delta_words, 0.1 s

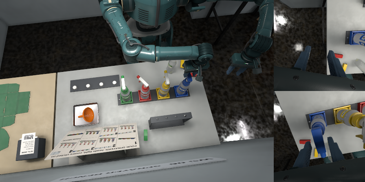R 272 782 377, 0 100 0, -99 0 -15, 39. L 498 767 380, -2 99 -14, -99 0 13, 40. Base. Camera 1021, -1 94 34, 100 1 0

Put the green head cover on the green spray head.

R left 8 up 21 near 4 cw 2 open 8 B500500500
